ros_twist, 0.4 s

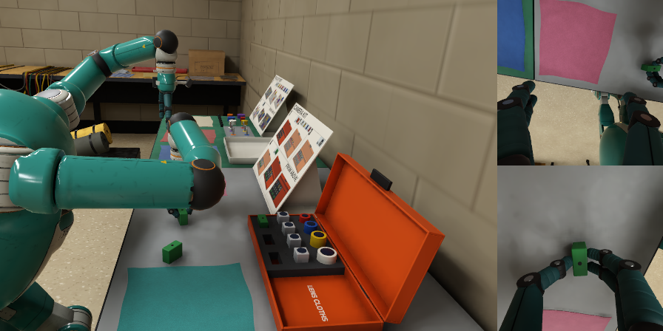R 418 63 41, -1 0 -100, -100 -6 1, 18, tips 0 -18 145, 12 17 147, -12 17 146. L 401 328 231, -1 0 -100, 0 -100 0, 126, tips 0 75 145, 12 -74 147, -12 -74 147. Base. Camera 314 -893 518, 27 90 -34, 96 -27 5

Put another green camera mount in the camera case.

right_twist: {linear: {x: 0.000, y: 0.000, z: 0.011}, angular: {x: 0.00, y: 0.00, z: 0.00}}
right_gripper: {position: 0.003}
right_thumb: {thumb_x: 0.000, thumb_y: 0.000, thumb_z: 0.000}
right_index: {index_x: 0.000, index_y: 0.000, index_z: 0.000}
right_middle: {middle_x: 0.000, middle_y: 0.000, middle_z: 0.000}
left_twist: {linear: {x: 0.000, y: 0.000, z: 0.000}, angular: {x: 0.00, y: 0.00, z: 0.00}}
left_gripper: {position: 0.126}
left_thumb: {thumb_x: 0.000, thumb_y: 0.000, thumb_z: 0.000}
left_index: {index_x: 0.000, index_y: 0.000, index_z: 0.000}
left_middle: {middle_x: 0.000, middle_y: 0.000, middle_z: 0.000}
cmd_vel: {linear: {x: 0.000, y: 0.000}, angular: {z: 0.000}}
